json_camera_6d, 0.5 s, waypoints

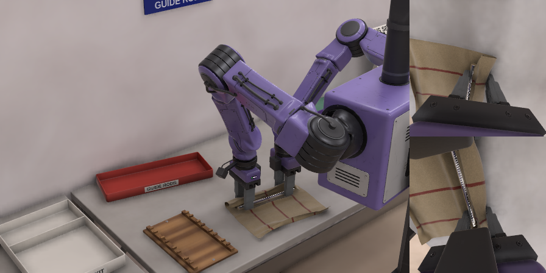R 241 156 1850, 2 88 47, -48 -40 78, 38. L 117 190 1790, 2 88 47, -48 -40 78, 38. Base. Camera 1815, -2 -89 -46
{"right": {"position": [0.241, 0.156, 1.850], "rotation": [-0.877, 0.238, -0.418, -0.481, -0.402, 0.779], "gripper": 0.038}, "left": {"position": [0.117, 0.190, 1.790], "rotation": [-0.876, 0.240, -0.418, -0.481, -0.401, 0.780], "gripper": 0.038}, "base": [0.000, 0.000, 0.000]}

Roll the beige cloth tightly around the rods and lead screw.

{"right": {"position": [0.241, 0.154, 1.849], "rotation": [-0.878, 0.235, -0.418, -0.479, -0.403, 0.779], "gripper": 0.053}, "left": {"position": [0.117, 0.188, 1.789], "rotation": [-0.877, 0.238, -0.417, -0.480, -0.402, 0.780], "gripper": 0.053}, "base": [0.000, 0.000, 0.000]}
